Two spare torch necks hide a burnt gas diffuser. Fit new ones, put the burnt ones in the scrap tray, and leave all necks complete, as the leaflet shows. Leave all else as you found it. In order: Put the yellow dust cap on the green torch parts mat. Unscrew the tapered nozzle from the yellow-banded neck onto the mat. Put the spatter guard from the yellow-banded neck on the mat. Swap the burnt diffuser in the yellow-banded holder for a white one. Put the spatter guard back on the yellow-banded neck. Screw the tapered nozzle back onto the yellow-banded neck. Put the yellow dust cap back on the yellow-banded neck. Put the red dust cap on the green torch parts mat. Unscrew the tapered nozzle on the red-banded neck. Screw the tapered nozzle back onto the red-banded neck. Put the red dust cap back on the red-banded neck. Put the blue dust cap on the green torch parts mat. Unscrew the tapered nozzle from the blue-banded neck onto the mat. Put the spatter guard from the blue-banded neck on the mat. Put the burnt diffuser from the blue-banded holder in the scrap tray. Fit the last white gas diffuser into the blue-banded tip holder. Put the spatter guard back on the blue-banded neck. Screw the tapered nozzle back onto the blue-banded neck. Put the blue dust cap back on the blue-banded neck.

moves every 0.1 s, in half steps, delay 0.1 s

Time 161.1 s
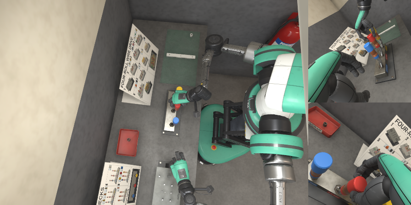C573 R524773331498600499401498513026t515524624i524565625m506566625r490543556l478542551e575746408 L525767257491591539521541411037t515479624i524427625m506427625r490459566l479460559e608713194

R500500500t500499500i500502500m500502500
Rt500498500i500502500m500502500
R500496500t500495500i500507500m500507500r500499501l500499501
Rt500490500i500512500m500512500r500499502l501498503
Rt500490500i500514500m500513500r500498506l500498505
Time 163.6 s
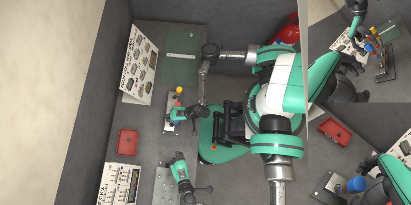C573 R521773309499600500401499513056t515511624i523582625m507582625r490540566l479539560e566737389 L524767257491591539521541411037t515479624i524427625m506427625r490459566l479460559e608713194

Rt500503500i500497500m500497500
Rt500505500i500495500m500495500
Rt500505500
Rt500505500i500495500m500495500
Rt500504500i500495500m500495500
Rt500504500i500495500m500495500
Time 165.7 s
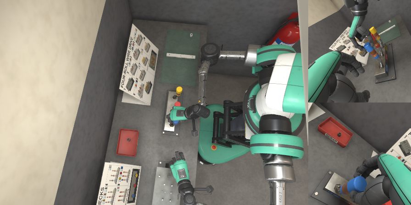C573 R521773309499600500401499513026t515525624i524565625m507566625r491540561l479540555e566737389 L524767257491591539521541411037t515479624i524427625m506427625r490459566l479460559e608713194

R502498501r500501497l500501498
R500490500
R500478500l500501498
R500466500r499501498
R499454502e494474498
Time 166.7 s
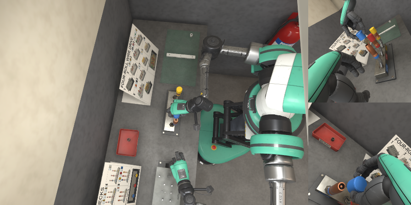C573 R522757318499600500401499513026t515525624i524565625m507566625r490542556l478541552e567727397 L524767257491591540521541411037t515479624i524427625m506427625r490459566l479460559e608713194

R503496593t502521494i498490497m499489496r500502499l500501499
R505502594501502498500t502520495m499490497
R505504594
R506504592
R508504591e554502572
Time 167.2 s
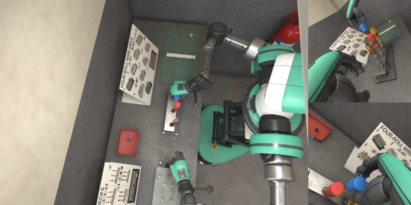C573 R523758340499600500401500514026t515525624i524565625m506566625r490543555l478542551e574729414 L524767257491591540521541411037t515479624i524427625m506427625r490459566l479460559e608713194

R507502590
R504504591
R498504591
R493502592
R493502593
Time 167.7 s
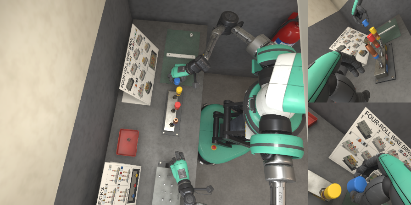C573 R523758364500600500401500514026t515525624i524565625m506566625r490543555l478542551e590730431 L524767257491591540521541411037t515479624i524427625m506427625r490459566l479460559e608713194

R495504592t502522493i498489496m500489495
R498512591t503525492i498487496m500487495
R497524587t503528490i498486495m500486494
R496548567i498487496
R495572547
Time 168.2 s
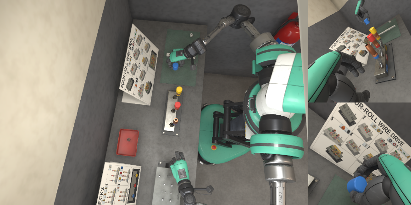C573 R522764389500600500401500514025t515525624i523565625m506566625r490543555l478542551e609731442 L524767257491591539521541411037t515479624i524427625m506427625r490459566l479460559e608713194

R494584532i498486496
R495586526t502520494i499490497m500490496
R497586520i499489497
R499588519t502523493i498488497m499488496
R500588513t502526492i498487496m499487495
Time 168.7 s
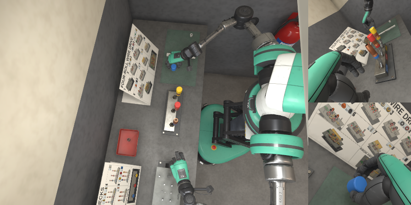C573 R521785395500600500401500514025t516525624i524565625m507566625r490543555l478542551e613735443 L524767257491591539521541411037t515479624i524427625m506427625r490459566l479460559e608713194

R500588504t502523493i498488496m499488495
R502578501t502526492i498487496m500487495e499516497
R502568501t502527490i498486495m500486494
R499556502t502528491
R500546500t502520494i499490497m499490496
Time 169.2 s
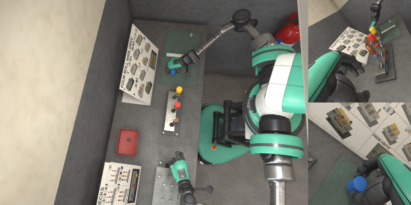C573 R521807397500600500401500514025t515525624i523565625m507566625r490543555l478542551e614742442 L524767257491591539521541411037t515479624i524427625m506427625r490459566l479460559e608713194

R501532498t502519495i499491498
R500522500
R500510500i499491497
hold
R500500500
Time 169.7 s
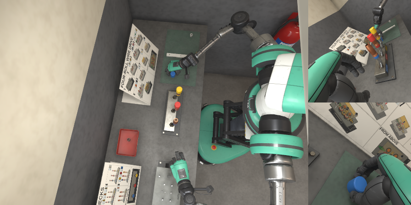C573 R521812396500600500401500514025t515525624i524565625m506566625r490543555l478542551e613744442 L524767257491591539521541411037t515479624i524427625m506427625r490459566l479460559e608713194

hold
Rt501515496i499493498m500493497
R500500500t500505499i500498499m500498499
Rt500499500i500501500m500501500
R500502500t500499500i500501500m500501500
Rt500498500i500502500m500502500
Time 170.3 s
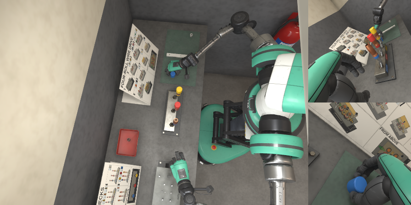C573 R521813396500600500401500514028t515523624i524566625m506567625r490543555l478542551e613744442 L524767257491591539521541411037t515479624i524427625m506427625r490459566l479460559e608713194

Rt500498500i500502500m500502500
Rt500495500i500507500m500506500r500499501l500499501
Rt500491500i500512500m500511500r500499502l501497503
Rt500493500r500498506l501497504
Rt500496500r500499504l500499504
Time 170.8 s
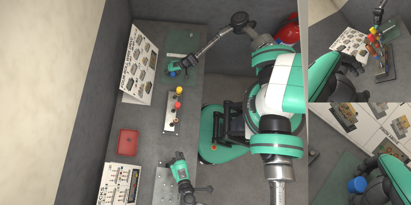C573 R521813397500600500401500514040t515518624i524573625m506573625r490543556l478541552e613744442 L524767257491591539521541411037t515479624i524427625m506427625r490459566l479460559e608713194

Rr500498507l500500503
Rr500499505l500500502
Rr500499505
Rr500500502l500500502
hold
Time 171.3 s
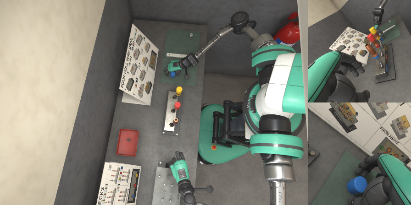C573 R521813396500600500401500514050t515514624i524579625m506579625r490540565l478539556e613744442 L524767257491591539521541411037t515479624i524427625m506427625r490459566l479460559e608713194

hold
Rl501500502
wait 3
R500482500
R500464500
R502448501
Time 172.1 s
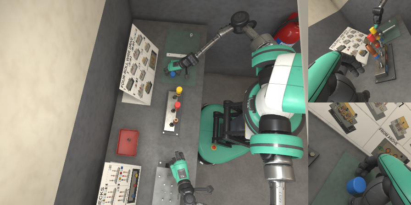C573 R521809397500600500401500514050t515514624i524579625m506579625r490540566l479539559e613743442 L524767257491591539521541411037t515479624i524427625m506427625r490459566l479460559e608713194

R504438500
R503424499
R501416498
R500410496
R502410490e495472502
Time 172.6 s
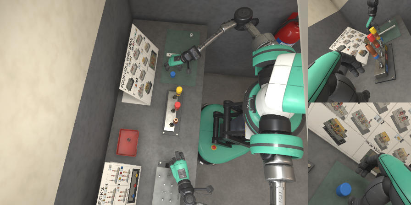C573 R521792396499600500401500515050t515514624i524579625m506579625r490540566l479539559e615738443 L524767257491591539521541411037t515479624i524427625m506427625r490459566l479460559e608713194

R503412480
R504414472
R505420463500498500500
R505424457
R507440441
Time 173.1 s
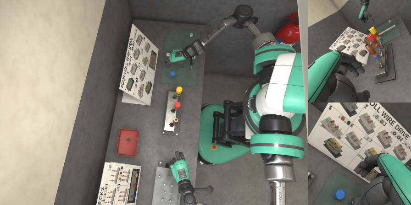C573 R522769389499600500401499514050t515514624i524579625m506579625r490540566l479539559e611733443 L524767257491591539521541411037t515479624i524427625m506427625r490459566l479460559e608713194

R509460424
R511476414e440496471
R512484411
R512486411
R510488412
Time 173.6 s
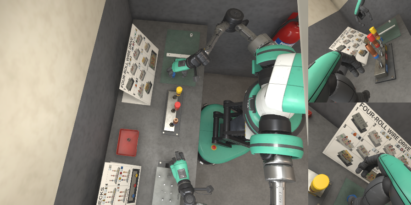C573 R525761369499600500401499514050t515514624i524579625m506579625r490540566l479539559e598732437 L524767257491591539521540411037t515479624i524427625m506427625r490459566l479460559e608713194

R503492412
R500496410e436496442
R496498409
R493500410
R493500412
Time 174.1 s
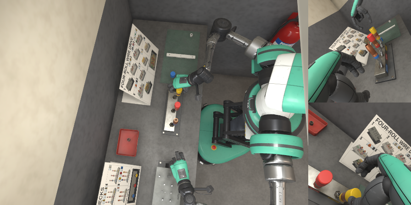C573 R525759343500600500401500514050t515514624i524579625m506579625r490540566l479539559e578732418 L524767257491591539521540411037t515479624i524427625m506427625r490459566l479460559e608713194

R492500414
R491498411e458490424
R490498408
R488502408
R488510414
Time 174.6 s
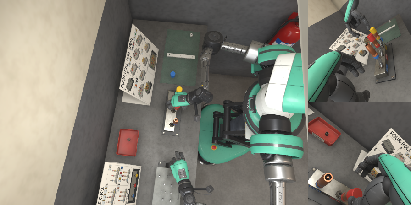C573 R523759321500600500401500514050t515514624i524579625m506579625r490540566l479539559e568730402 L524767257491591539521540411037t515479624i524427625m506427625r490459566l479460559e608713194

R492534437
R497558463e495520473
R502562484
R502552494
R503540499
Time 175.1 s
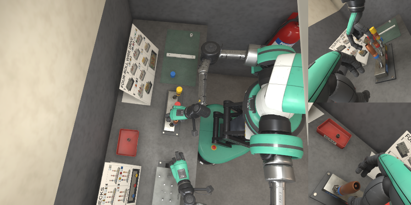C573 R521771309500600500401500514050t515514624i524579625m506579625r490540566l479539559e565734389 L524767257491591539521541411037t515479624i524427625m506427625r490459566l479460559e608713194

R502530501
R501516503
hold
hold
hold
R500500500t500505500i500495500m500495500
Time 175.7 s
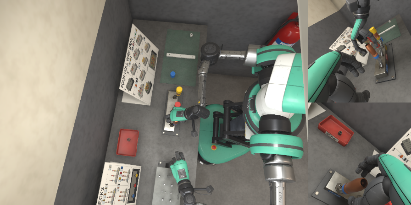C573 R521776309499600500401499514050t515514624i524579625m506579625r490540566l479539559e566737389 L524767257491591539521541411037t515479624i524427625m506427625r490459566l479460559e608713194

R500502500
Rt500505500i500495500m500495500
Rt500504500i500496500m500495500
R499500502t500504500i500496500m500495500
Rt500504500i500496500m500495500
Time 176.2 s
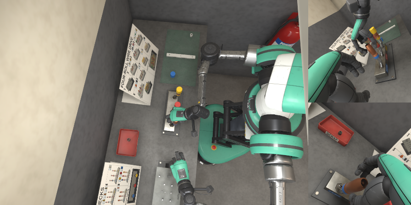C573 R521777309499600500401499514036t515520624i524572625m506571625r490540566l479539559e566737389 L524767257491591539521541411037t515479624i524427625m506427625r490459566l479460559e608713194

Rt500504500i500496500m500495500
Rt500504500i500496500m500495500
Rt500504500i500496500m500495500
Rt500504500i500496500m500495500
Rt500505500i500496500m500495500
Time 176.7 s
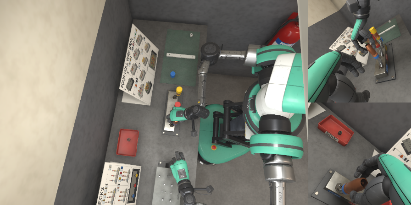C573 R521777309499600500401499514025t515525625i524566625m506565625r490540566l479539559e566737390 L524767257491591539521541411037t515479624i524427625m506427625r490459566l479460559e608713194

Rt500499500i500496500m500495500
Rt500499500i500496501m500500499
Ri500496500m500500499
Rt500503500i499499500m500498500
R503496499t501516496i498494498m500492498r500500499l500500499
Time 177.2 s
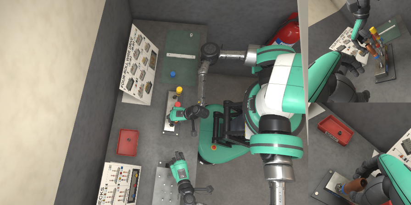C573 R521777309499600500401499514023t515524625i524562626m506563625r490540566l479539559e566737390 L524767257491591539521541411037t515479624i524427625m506427625r490459566l479460559e608713194

R500494500t502527492i498489496m499487495r500500497l500500497
R500492500t502526491i498487495m499487494
R500488500t503528490i498486495m499485493r500500497
R500482500t503531488i497485494m499484492r500500497l501501498
R500478500t503534486i497483493m499482491l501501498
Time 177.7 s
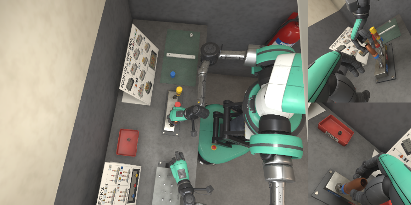C573 R521776309500600500401500514019t516528624i524561625m506562626r490540563l479540557e566737389 L524767257491591539521541411037t515479624i524427625m506427625r490459566l479460559e608713194

R502476501r500500497l501501498
R502476501t503533486r500500497l500500498
R502482501l500500498
R501484503t502525491i497487495m502485493r500501497l500500498
R500482500t501522493i497489496m502487494l500500498
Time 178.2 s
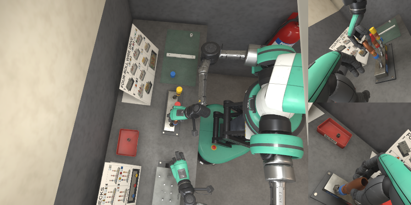C573 R521771309499600500401499514017t515529624i524561625m503561626r490540559l479540553e565735389 L524767257491591539521541411037t515479624i524427625m506427625r490459566l479460559e608713194

R500480500t501524491i497488495m502486493l500501498
R501480498t502528489i498486495m500484492r499501499e498484499
R500478500t502532487i498485494m500482491l500501499
R500476500t502533486i497485494m499482490r499502499
R502476501
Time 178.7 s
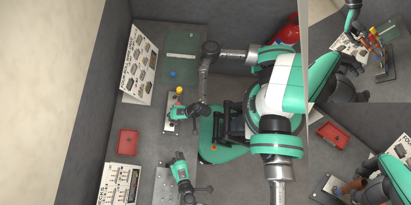C573 R521766309499600500401499514018t515528624i525560625m506562626r490542556l478542551e565732389 L524767257491591539521541411037t515479624i524427625m506427625r490459566l479460559e608713194

R502476501
R502474501
R502476501e498480499
R502476501
R500478500e499474502
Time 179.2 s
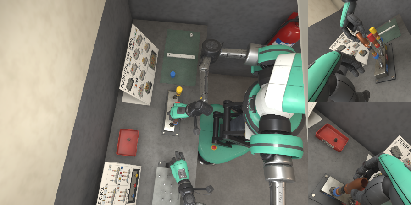C573 R521759309499600500401499514017t515529624i523561625m503561625r490543556l478542551e564729388 L524767257491591539521541411037t515479624i524427625m506427625r490459566l479460559e608713194

R500480500
Re501482503
hold
R500498500
hold
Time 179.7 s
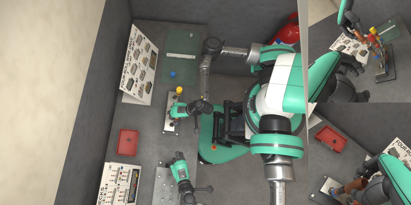C573 R521756309499600500401499514017t515529624i523561625m503561625r490543556l478542551e565724389 L524767257491591539521541411037t515479624i524427625m506427625r490459566l479460559e608713194

R502496501t501530488i498485494
R501488509t500526490i498487495m503484492
R501478520t500524492i498488496m503485493
R506476534t500522492i498489496m502486493
R510480547t501522493i498490497m500487494
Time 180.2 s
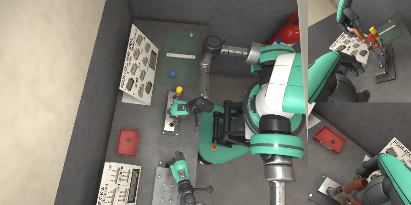C573 R521754312499600500401499514018t513527624i523560625m506562625r490543556l478542551e565723390 L524767257491591540521541411037t515479624i524427625m506427625r490459566l479460559e608713194

R512486560i499492497
R512494571t504521494
R511500583500500500500m499488494
R511502590e539506583
R515500591t505521494i498493498
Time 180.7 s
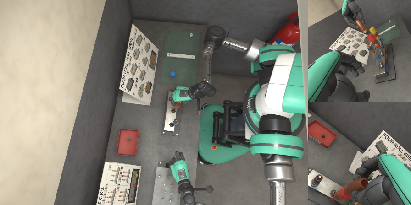C573 R524752330499600499401499514018t511527624i524559625m506562625r490543556l478542551e570725405 L524767257491591540521541411037t515479624i524427625m506427625r490459566l479460559e608713194

R515498591500500500500
R515500591t505520494
R517502592
R515500589e566500568
R516502587
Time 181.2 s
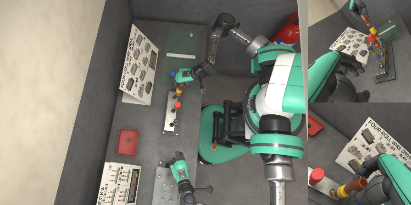C573 R528752354498600499401498513019t514527624i524561625m506561625r490543556l478542551e584727426 L524767257491591540521541411037t515479624i524427625m506427625r490459566l479460559e608713194

R515504589
R517508590500500500500
R519510591
R522510589
R520512589
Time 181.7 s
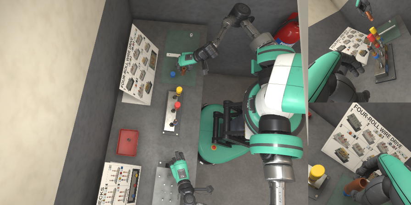C573 R534754380498600499401498514019t514527624i524561625m506561625r490543556l478542551e610727443 L524767257491591540521541411037t515479624i524427625m506427625r490459566l479460559e608713194

R517520585
R513542567
R510564547
R506582528
R504588519
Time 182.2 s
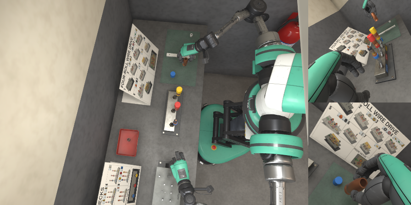C573 R537768396498600499401499514019t514527624i524561625m506561625r490543556l478542551e628728448 L524767257491591539521541411037t515479624i524427625m506427625r490459566l479460559e608713194

R504590512499500502500
R505590510
R504588506
R501584503
R500576500
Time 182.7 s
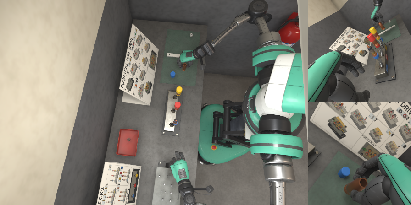C573 R538789398498600499401498513019t514527624i524561625m506561625r490543556l478542551e631730448 L524767257491591539521541411037t515479624i524427625m506427625r490459566l479460559e608713194

R500564500e492508499
R501552503
R499540502
R500534500
R499522497
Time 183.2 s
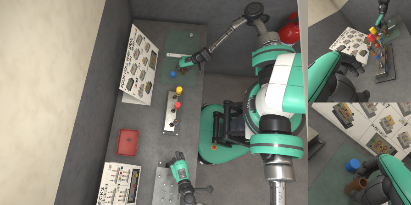C573 R537804398498600499401498513019t514527624i524561625m506561625r490543556l478542551e628733447 L524767257491591539521541411037t515479624i524427625m506427625r490459566l479460559e608713194

R500510500
R500502500
hold
hold
R502500501t502510498i499496499m500494498
Rt499500500i500499500m500499500
